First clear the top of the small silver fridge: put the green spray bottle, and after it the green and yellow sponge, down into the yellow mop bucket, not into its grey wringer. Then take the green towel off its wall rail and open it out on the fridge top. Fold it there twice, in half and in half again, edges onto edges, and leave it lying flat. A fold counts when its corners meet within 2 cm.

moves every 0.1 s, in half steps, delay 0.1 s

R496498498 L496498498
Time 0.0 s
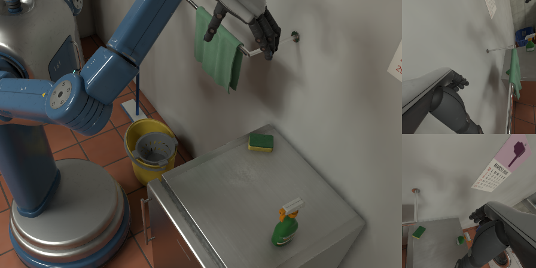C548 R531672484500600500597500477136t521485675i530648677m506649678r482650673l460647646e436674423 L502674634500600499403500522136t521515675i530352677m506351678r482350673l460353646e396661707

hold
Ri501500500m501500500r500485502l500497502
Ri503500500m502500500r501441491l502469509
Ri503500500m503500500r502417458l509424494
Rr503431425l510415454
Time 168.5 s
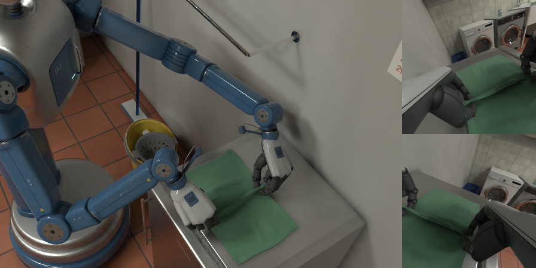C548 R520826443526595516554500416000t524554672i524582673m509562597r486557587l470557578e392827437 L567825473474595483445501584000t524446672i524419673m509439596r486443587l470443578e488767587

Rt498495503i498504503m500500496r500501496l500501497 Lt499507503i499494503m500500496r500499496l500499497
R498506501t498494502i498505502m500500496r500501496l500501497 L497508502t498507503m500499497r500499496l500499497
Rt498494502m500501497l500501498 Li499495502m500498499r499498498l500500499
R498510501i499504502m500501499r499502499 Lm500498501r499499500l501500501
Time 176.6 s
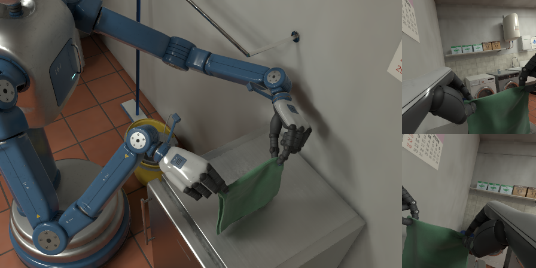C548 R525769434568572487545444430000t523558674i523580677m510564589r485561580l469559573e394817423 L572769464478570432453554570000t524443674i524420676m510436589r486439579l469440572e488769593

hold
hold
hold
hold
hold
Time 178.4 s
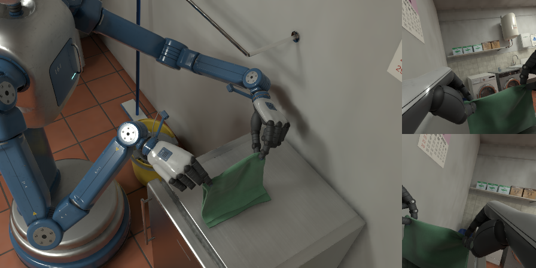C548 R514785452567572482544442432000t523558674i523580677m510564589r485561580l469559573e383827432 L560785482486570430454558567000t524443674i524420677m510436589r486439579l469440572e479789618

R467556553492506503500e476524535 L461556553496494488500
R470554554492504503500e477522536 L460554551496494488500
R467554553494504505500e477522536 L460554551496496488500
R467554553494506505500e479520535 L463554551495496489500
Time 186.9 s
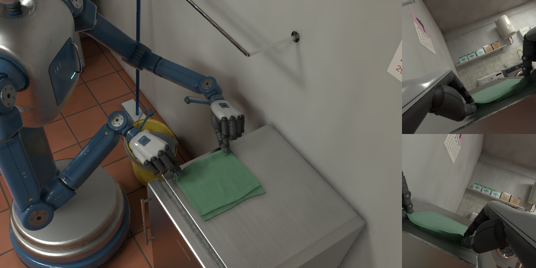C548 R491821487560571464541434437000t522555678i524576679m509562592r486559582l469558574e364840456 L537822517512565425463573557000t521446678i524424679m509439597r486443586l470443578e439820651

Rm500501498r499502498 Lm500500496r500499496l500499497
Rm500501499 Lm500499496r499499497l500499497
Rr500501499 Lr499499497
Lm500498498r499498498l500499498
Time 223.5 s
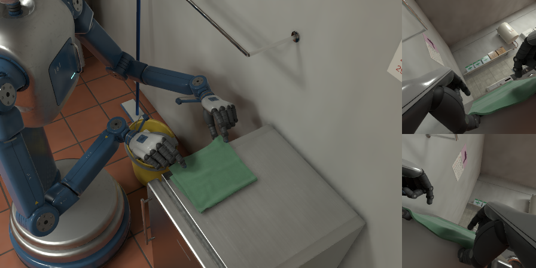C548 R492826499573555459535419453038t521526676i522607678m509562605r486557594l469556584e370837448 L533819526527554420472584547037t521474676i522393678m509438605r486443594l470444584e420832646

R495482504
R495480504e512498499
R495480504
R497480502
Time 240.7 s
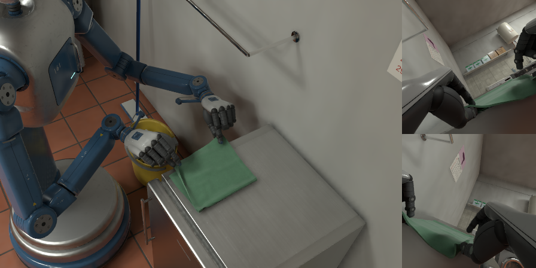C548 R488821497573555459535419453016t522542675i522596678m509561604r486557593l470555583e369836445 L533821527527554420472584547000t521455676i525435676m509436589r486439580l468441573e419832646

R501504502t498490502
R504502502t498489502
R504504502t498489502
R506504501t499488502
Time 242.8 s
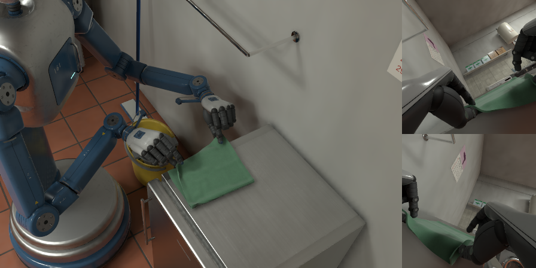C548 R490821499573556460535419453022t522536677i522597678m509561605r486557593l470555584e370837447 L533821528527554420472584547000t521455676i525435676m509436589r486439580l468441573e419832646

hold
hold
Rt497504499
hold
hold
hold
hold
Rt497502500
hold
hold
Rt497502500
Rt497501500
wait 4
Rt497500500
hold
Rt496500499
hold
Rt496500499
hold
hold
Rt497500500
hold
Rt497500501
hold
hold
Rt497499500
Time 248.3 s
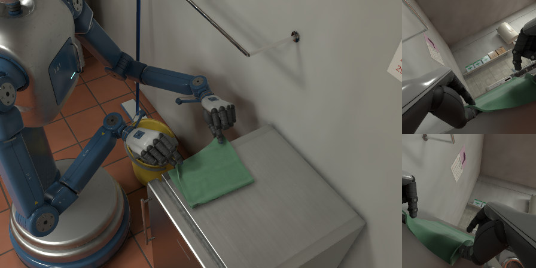C548 R489821499573556460535419453024t522534677i522598678m509561606r486557593l470555584e370837447 L533821528527554420472584547000t521455676i525435676m509436589r486439580l468441573e419832646

R477502492t497491500i499508500
R476500500t498489500i500508500
R475500510t500493500
R478506518t502499500e499504508
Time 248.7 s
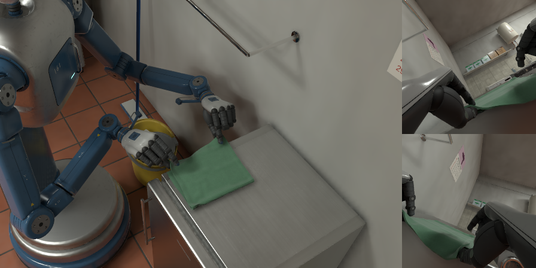C548 R485821498573555459535419453038t519525677i522606678m509561606r486557593l470555584e367837445 L533821527527554420472583547000t521455676i525435676m509436589r486439580l468441573e419832646

R482512520t502502500
R490520520
R496526518 L499498498
R499526516
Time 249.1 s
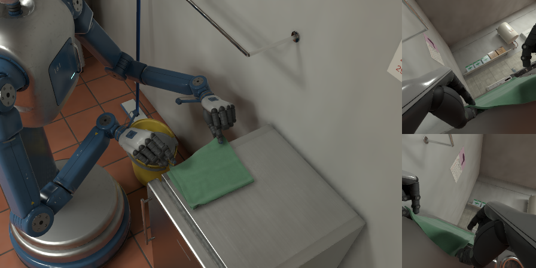C548 R482825502573555459535419453038t521525677i522607678m509561606r486557593l470555584e366838447 L533821528527554420472583547000t521455676i525435676m509436589r486439580l468441573e419832646

R499524513
R499514508
hold
hold
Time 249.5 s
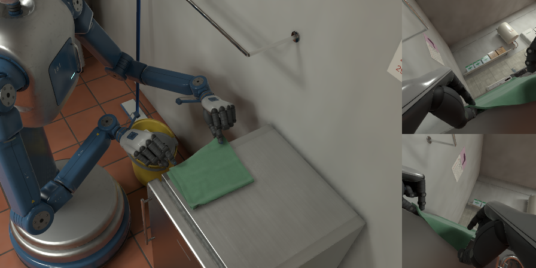C548 R482829504573555459535419453038t521526677i522607678m509561606r486557593l470555584e365839450 L533821527527554420472584547000t521455676i525435676m509436589r486439580l468441573e419832646

R497498500
hold
hold
hold
hold
Lt503475492
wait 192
R500498500
R517500507t500497500i499503500
R535500514t500494500i499506500
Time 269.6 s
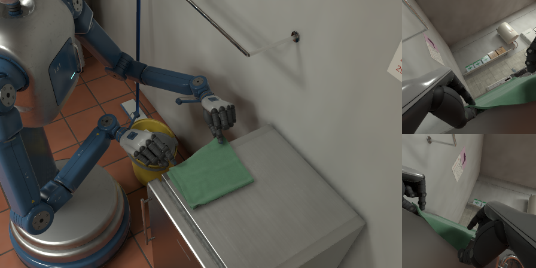C548 R482829504573555459535419453038t521526677i522607678m509561606r486557593l470555584e365839450 L533821527527554420472584547000t521455676i525435676m509436589r486439580l468441573e419832646

R548502519t500493500i500507500e545502524
R553502519
R553500516
R548500512
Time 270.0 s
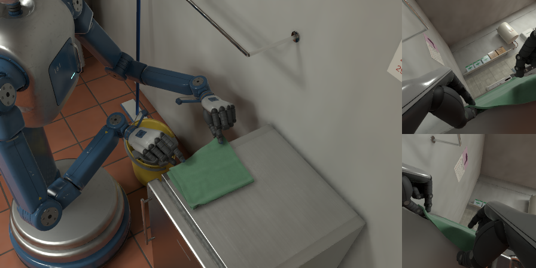C548 R491830508573555459535419453048t521519677i521614678m509561606r486557593l470555584e372839455 L533821527527554420472583547000t521455676i525435676m509436589r486439580l468441573e419832646

R544498506
R539498499
R535496494e528492497
R530494491
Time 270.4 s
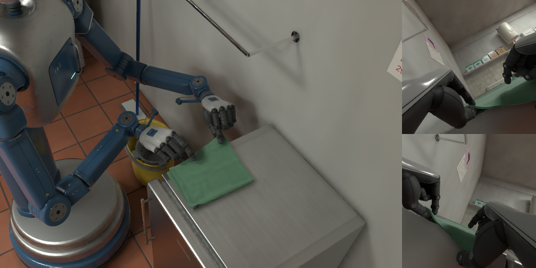C548 R501830510573555459535419453048t521518677i522615678m509561606r486557593l470555584e378839459 L533821528527554420472584547000t521455676i525435676m509436589r486439580l468441573e419832646

R521492488
R511488487
R500484490
R493480493
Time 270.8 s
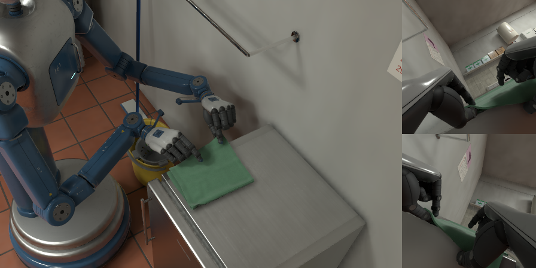C548 R506829508573555459535419453048t521518677i522615678m509561606r486557593l470555584e382838458 L533821528527554420472584547000t521455676i525435676m509436589r486439580l468441573e419832646

R485480493
R481480491
R477482489
R477482489
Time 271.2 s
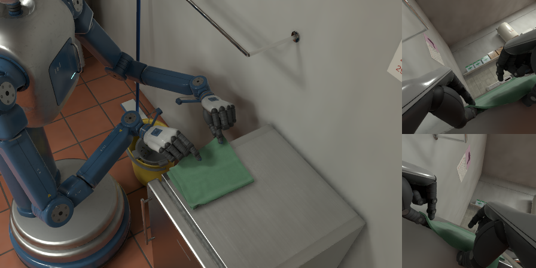C548 R504825506573555459535419453048t521518677i522615678m509561606r486557593l470555584e381837457 L533821528527554420472584547000t521455676i525435676m509436589r486439580l468441573e419832646

R477484489
R477484489
R475486489e493496483
R475486489
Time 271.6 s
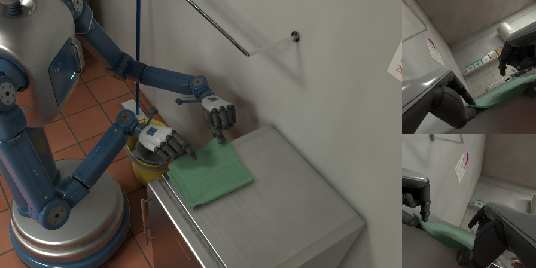C548 R500822504573555459535419453048t521518677i522615678m509561606r486557593l470555584e378838454 L533821527527554420472584547000t521455676i525435676m509436589r486439580l468441573e419832646

R476488488
R475490489
R475490489
R475490489
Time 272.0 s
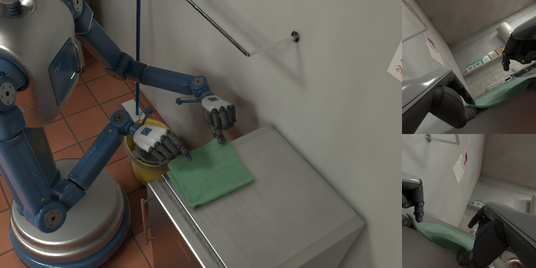C548 R495820502573555459535419453048t521518677i522615678m509561606r486557593l470555584e375837451 L533821527527554420472584547000t521455676i525435676m509436589r486439580l468441573e419832646

R476492488
R479496488
R485496493
hold
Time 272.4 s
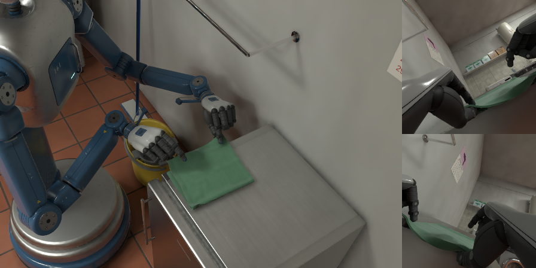C548 R491819500573555459535419453048t521518677i522615678m509561606r486557593l470555584e372837448 L533821527527554420472584547000t521455676i525435676m509436589r486439580l468441573e419832646

hold
hold
R499498498
hold
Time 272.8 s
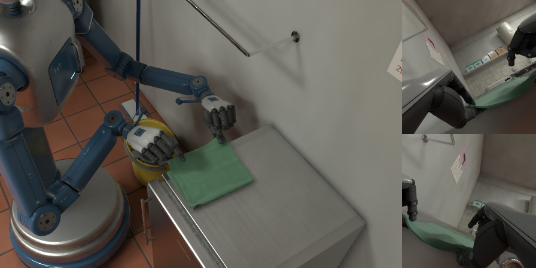C548 R490819500573555459535419453048t521518677i522615678m509561606r486557593l470555584e371837448 L533821527527554420472584547000t521455676i525435676m509436589r486439580l468441573e419832646

hold
hold
hold
hold
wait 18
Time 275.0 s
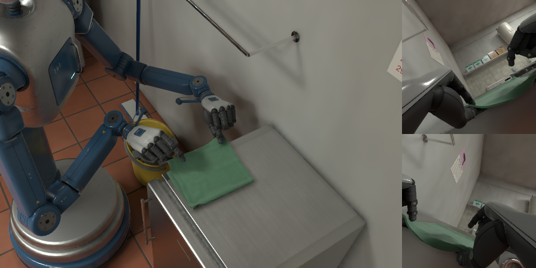C548 R490819500573555459535419453048t521518677i522615678m509561606r486557593l470555584e371837448 L533821527527554420472584547000t521455676i525435676m509436589r486439580l468441573e419832646

hold
hold
hold
hold
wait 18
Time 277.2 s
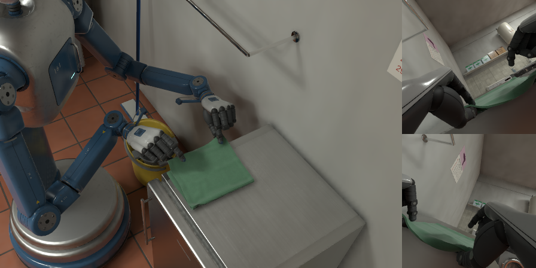C548 R490819500573555459535419453048t521518677i522615678m509561606r486557593l470555584e371837448 L533821527527554420472584547000t521455676i525435676m509436589r486439580l468441573e419832646

hold
hold
hold
hold
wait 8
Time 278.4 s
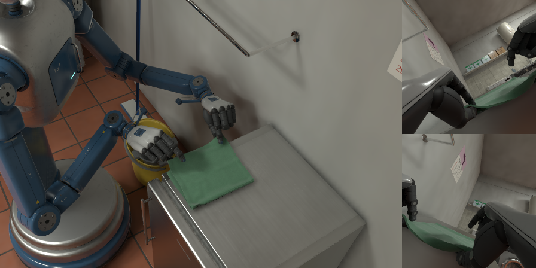C548 R490819500573555459535419453048t521518677i522615678m509561606r486557593l470555584e371837448 L533821527527554420472584547000t521455676i525435676m509436589r486439580l468441573e419832646

hold
hold
hold
hold
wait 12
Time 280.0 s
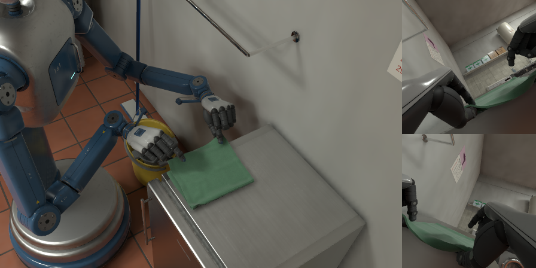C548 R490819500573555459535419453048t521518677i522615678m509561606r486557593l470555584e371837448 L533821527527554420472584547000t521455676i525435676m509436589r486439580l468441573e419832646

hold
hold
hold
hold
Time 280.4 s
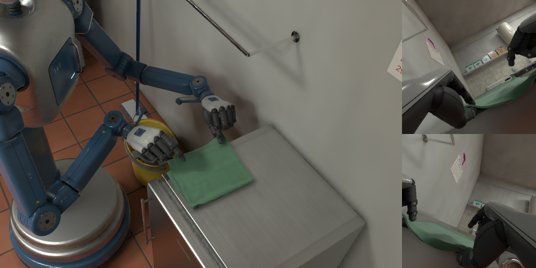C548 R490819500573555459535419453048t521518677i522615678m509561606r486557593l470555584e371837448 L533821527527554420472584547000t521455676i525435676m509436589r486439580l468441573e419832646

hold
hold
hold
hold
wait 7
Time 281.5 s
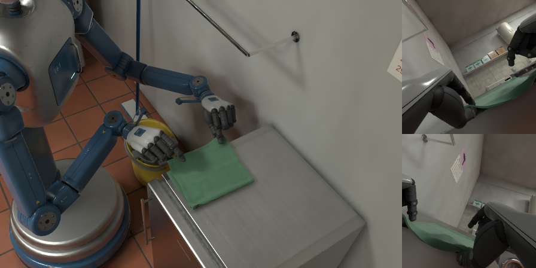C548 R490819500573555459535419453048t521518677i522615678m509561606r486557593l470555584e371837448 L533821527527554420472584547000t521455676i525435676m509436589r486439580l468441573e419832646

hold
R488500514t500506500i500497500 Lt503475492
R479500530t500509500i500493500
R474494536t500511500i500490500e502508523
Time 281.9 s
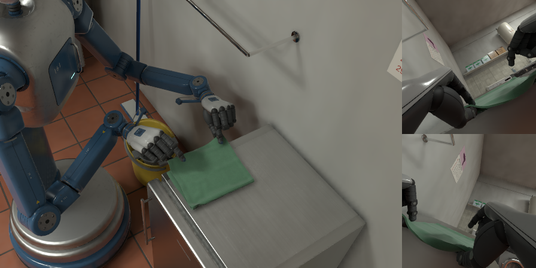C548 R490819500573555459535419453047t521520677i522614678m509561606r486557593l470555584e371837449 L533821527527554420472583547000t521455676i525435676m509436589r486439580l468441573e419832646

R478480528t500510500i500489500
R490456510t500503500i500494500
R505436489504500502500t500503500i499495500
R521440460512500506500i500496499e527492490
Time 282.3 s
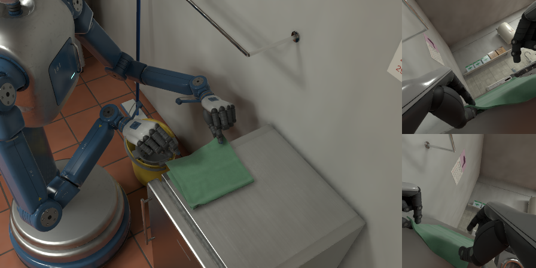C548 R486815506573555459535419453029t521531677i522602679m509561606r486557593l470555584e372839453 L533821528527554420472584547000t521455676i525435676m509436589r486439580l468441573e419832646

R530458439521500512500t501508498i501490498m500500497r500500498l500500498e524488478
R535478423526500516500t500502500i500499500m500501500r500500501l500500501e517488473
R537492419530500518500r500500501e513490473
R537500419531502519500e513490473
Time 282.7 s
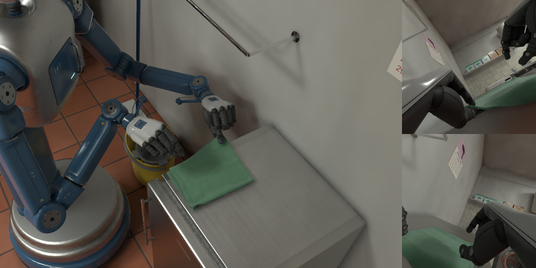C548 R492807496568565467541428444021t522536676i522595677m509561604r486557593l470555583e376837450 L533821527527554420472584547000t521455676i525435676m509436589r486439580l468441573e419832646

R537500419531502519500e515486477
R536504420530502518500e515488479
R534512424528502519500e514490482
R530520436524504517500e513492488
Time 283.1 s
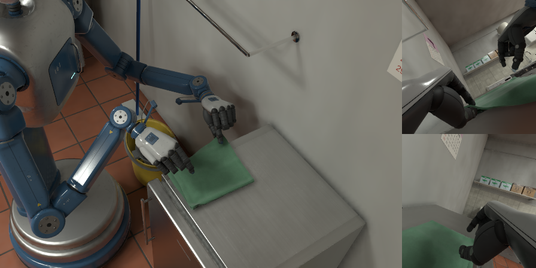C548 R500808481558580483550449430026t521534677i522599678m509562605r486557594l469555585e379834445 L533821527527554420472583547000t521455676i525435676m509436589r486439580l468441573e419832646

R526526447522504514500
R523534456521504512500
R522536459519506513500
R520532466515506511500
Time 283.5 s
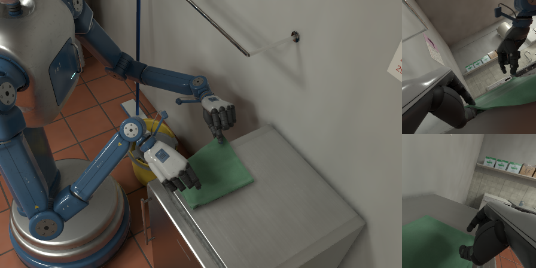C548 R505814470548588497553468422026t521534677i522599678m509562605r486557594l469555585e380833443 L533821527527554420472583547000t521455676i525435676m509436589r486439580l468441573e419832646

R516526474511504509500
R507514485506502505500
hold
R497498500
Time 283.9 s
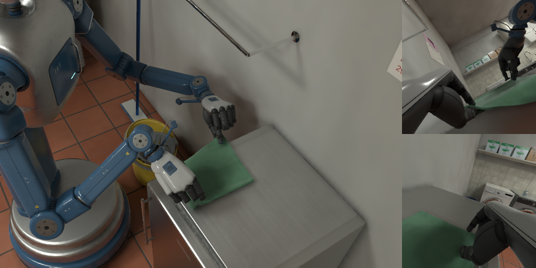C548 R508820465542591504553479418026t521534677i522599678m509562605r486557594l469555585e381833444 L533821527527554420472583547000t521455676i525435676m509436589r486439580l468441573e419832646

hold
hold
hold
hold
hold
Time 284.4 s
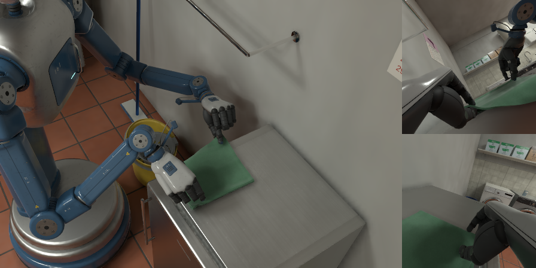C548 R508820465542591504553479418026t521534677i522599678m509562605r486557594l469555585e381833444 L533821527527554420472583547000t521455676i525435676m509436589r486439580l468441573e419832646

hold
hold
hold
hold
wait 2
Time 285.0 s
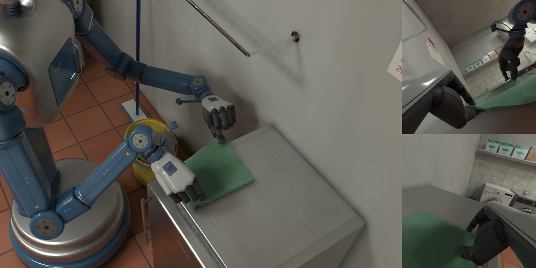C548 R508820465542591504553479418026t521534677i522599678m509562605r486557594l469555585e381833444 L533821527527554420472583547000t521455676i525435676m509436589r486439580l468441573e419832646

hold
hold
hold
hold
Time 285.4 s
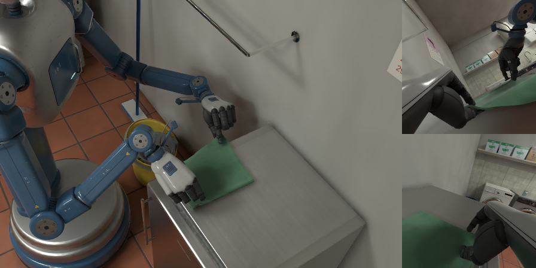C548 R508820465542591504553479418026t521534677i522599678m509562605r486557594l469555585e381833444 L533821527527554420472583547000t521455676i525435676m509436589r486439580l468441573e419832646

hold
hold
hold
hold
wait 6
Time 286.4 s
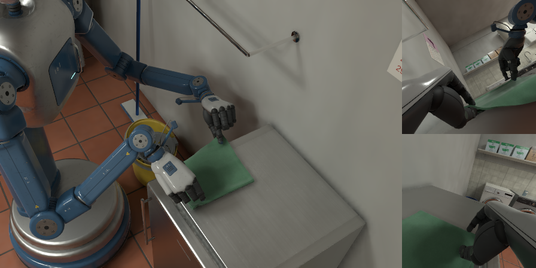C548 R508820465542591504553479418026t521534677i522599678m509562605r486557594l469555585e381833444 L533821527527554420472583547000t520455676i525435676m509436589r486439580l468441573e419832646

hold
hold
hold
hold
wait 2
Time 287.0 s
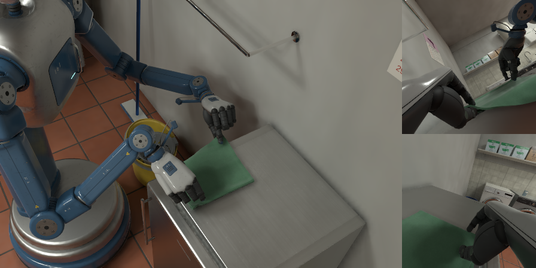C548 R508820465542591504553479418026t521534677i522599678m509562605r486557594l469555585e381833444 L533821527527554420472583547000t520455676i525435676m509436589r486439580l468441573e419832646

hold
hold
hold
hold
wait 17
